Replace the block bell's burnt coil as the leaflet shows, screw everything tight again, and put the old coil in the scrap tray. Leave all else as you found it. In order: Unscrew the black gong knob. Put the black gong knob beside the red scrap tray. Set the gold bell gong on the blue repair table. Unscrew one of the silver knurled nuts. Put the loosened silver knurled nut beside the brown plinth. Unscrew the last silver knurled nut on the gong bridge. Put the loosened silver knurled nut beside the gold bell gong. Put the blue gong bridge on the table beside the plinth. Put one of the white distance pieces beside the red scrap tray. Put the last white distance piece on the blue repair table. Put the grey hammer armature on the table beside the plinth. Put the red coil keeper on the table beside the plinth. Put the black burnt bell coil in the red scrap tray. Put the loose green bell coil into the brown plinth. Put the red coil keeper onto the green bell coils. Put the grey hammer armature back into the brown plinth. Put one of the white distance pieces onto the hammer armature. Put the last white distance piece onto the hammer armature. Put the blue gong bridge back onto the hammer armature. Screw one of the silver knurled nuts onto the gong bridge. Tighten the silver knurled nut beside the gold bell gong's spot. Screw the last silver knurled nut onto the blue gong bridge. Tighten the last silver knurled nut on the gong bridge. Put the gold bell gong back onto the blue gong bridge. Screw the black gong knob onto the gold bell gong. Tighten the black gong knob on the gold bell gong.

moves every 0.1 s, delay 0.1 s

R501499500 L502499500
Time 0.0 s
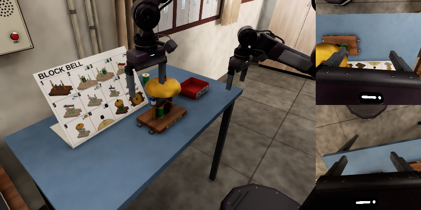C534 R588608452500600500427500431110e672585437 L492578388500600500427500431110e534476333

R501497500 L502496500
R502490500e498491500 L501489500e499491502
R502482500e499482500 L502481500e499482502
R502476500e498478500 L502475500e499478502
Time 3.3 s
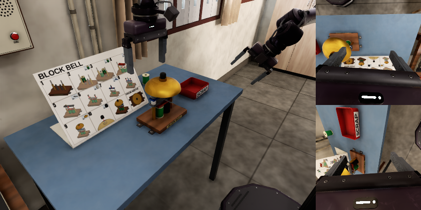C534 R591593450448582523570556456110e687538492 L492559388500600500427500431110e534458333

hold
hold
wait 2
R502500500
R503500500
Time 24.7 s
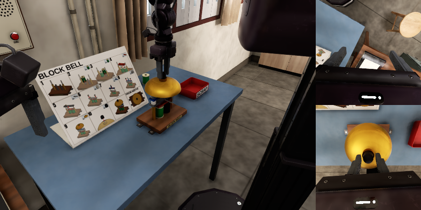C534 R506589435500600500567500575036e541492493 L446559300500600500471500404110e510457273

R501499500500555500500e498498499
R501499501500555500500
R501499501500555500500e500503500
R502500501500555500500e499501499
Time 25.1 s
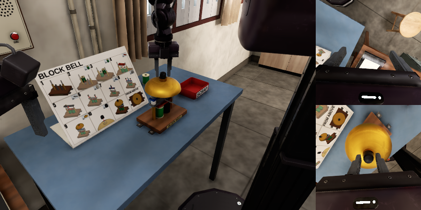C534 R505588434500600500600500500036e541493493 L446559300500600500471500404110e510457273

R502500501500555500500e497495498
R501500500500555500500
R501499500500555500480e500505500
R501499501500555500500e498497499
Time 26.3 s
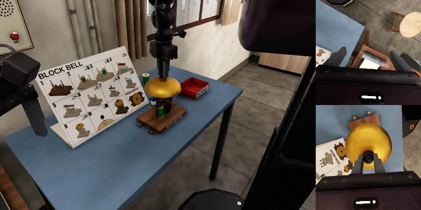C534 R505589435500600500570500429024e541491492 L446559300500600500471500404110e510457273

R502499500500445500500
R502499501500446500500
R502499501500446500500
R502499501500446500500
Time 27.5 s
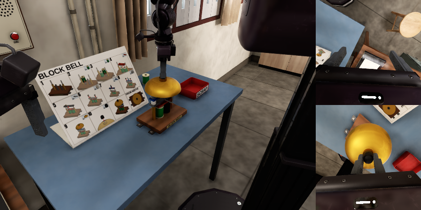C534 R505588435500600500487500599024e537479489 L446559300500600500471500404110e510457273

R502499500500446500500e500505501
R502499500500446500500
R502499500500445500500e498500498
R502499500500445500500e498502498
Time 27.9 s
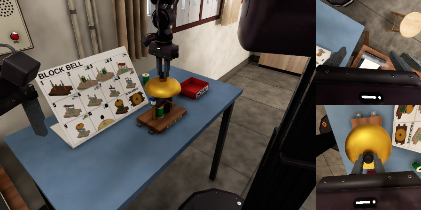C534 R505588435500600500418500558024e537479489 L446559300500600500471500404110e510458273

R502499500500446500500
R502500500500446500500e499502500
R502500500500446500500
R502500500500446500500
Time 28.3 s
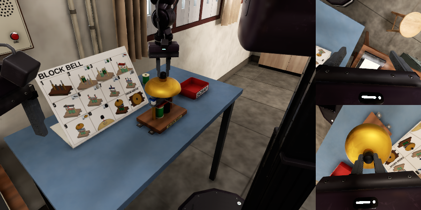C534 R505588435500600500402500479024e537479488 L446559300500600500471500404110e510457273

R502500500500449500515
R502500500500464500512
R502500501500480500500
hold
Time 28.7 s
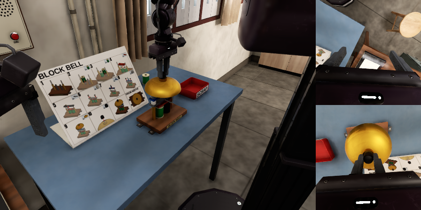C534 R505588435500600500434500425024e536476487 L446559300500600500471500404110e510457273

R501499500500498500500
hold
hold
R501500501
hold
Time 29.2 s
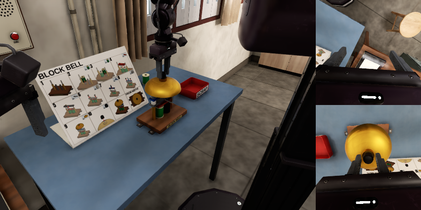C534 R505588434500600500438501422036e536476487 L446559300500600500471500404110e510457273

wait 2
R501500501500524500500
R501500501500547500500
R501500501500555500500
R501500500500555501500
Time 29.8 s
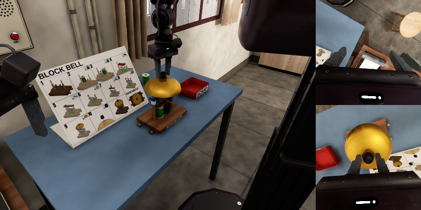C534 R505588435501600500414501448036e537479488 L446559300500600500471500404110e510457273

R501500500500555501500
R502499501500555500500e502508503
R502499501500555500500
R501499501500555500500
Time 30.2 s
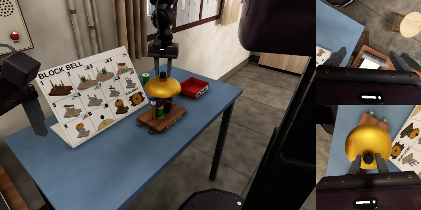C534 R505588435500600500404500529036e538483490 L446559300500600500471500404110e510457273

R501499501500556500500
R501500501500556501500e501508501
R502500501500555500500
R502499500500555500500
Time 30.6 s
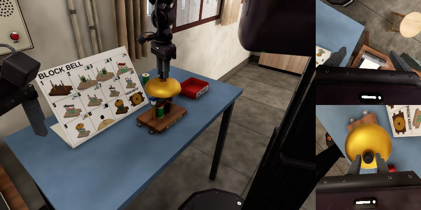C534 R505588435500600500459500591036e540487492 L446559300500600500471500404110e510457273

R502500500500555500500
R501500501500555500500e500508501
R501499501500555500500
R502500501500555500500
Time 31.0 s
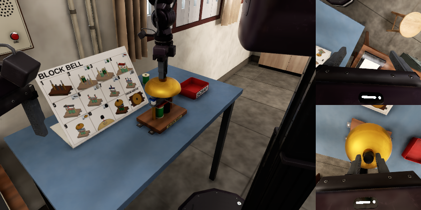C534 R505588435500600500540500591036e541491493 L446559300500600500471500404110e510457273

R502500500500555500500e499503499
R501500501501555500500e496496498
R501499501501555500500
R502500500500555500500e500505500
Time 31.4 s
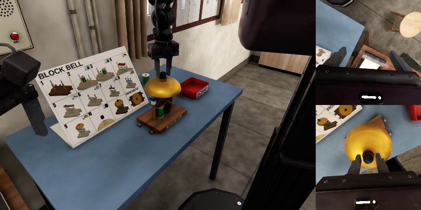C534 R505588435500600500595500531036e541492493 L446559300500600500471500404110e510457273

R502500500500556500500e498496499 Le498501502
R501500501500556500500
R501499501500555500500e499502499
R501499501500555500480e500500501
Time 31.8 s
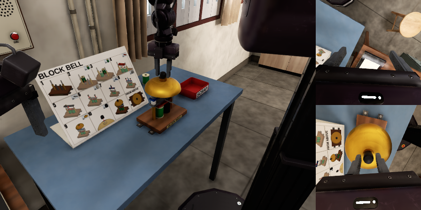C534 R505588435500600500586500449036e541493493 L446559300500600500471500404110e510458273

R501499501500555501500
R502499500500551500500e501505501
R502500500500532500500
R501500500500508500500
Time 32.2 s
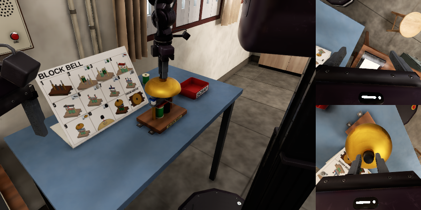C534 R505588435500600500522500402028e542494493 L446559300500600500471500404110e510458273

R501500501500479500500
R501500501500456500500
R501500501500447500500e497491499
R501500501500446500500
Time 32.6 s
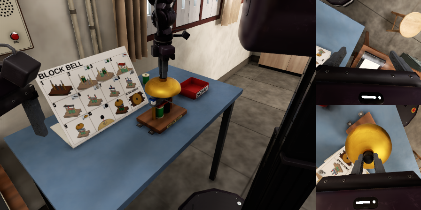C534 R505588435500600500545500410024e541494493 L446559300500600500471500404110e510458273

R501500500500445500500
R501500500500445500500e496492497
R501500500500446500500
R501500500500446500500e497490498
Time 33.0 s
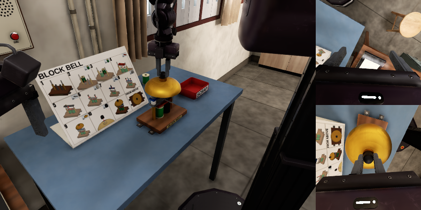C534 R505588435500600500596500473024e540490492 L446559300500600500471500404110e510458273

R501500500500446500500
R501500500500445500500
R501500501500445500500e497490497
R501500501500446500500
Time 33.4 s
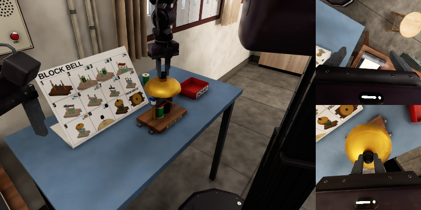C534 R505588435500600500585500552024e539486491 L446559300500600500471500404110e509457273

R501500501500446500500
R502500501500446500500e496490495
R502500500500446500500
R502500500500446500500
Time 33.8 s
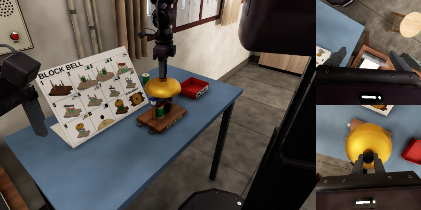C534 R505588435500600500519500598024e538481490 L446559300500600500471500404110e510458273

R502500500500445500500e498499498
R502500500500445500500
R502500501500446500500
R502500501500446500500e500503501
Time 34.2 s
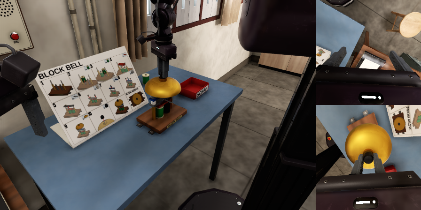C534 R505588435500600500440500580024e537479489 L446559300500600500471500404110e510458273

R502500501500446500500
R502500501500446500500e498502498
R502500501500445500500e498502498
R502500501500445500500
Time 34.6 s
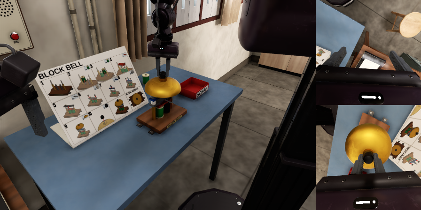C534 R505588435500600500401500511024e537479489 L446559300500600500471500404110e510458273

R502500501500446500500
R501500501500449500514
R501500501500463500512
R501500501500481500500
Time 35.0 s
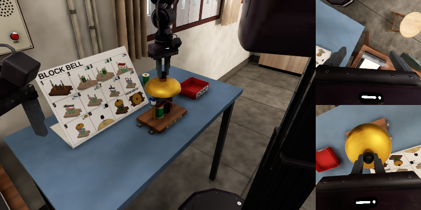C534 R505588435500600500424500435024e537477487 L446559300500600500471500404110e510458273

R501500501500492500500
hold
hold
hold
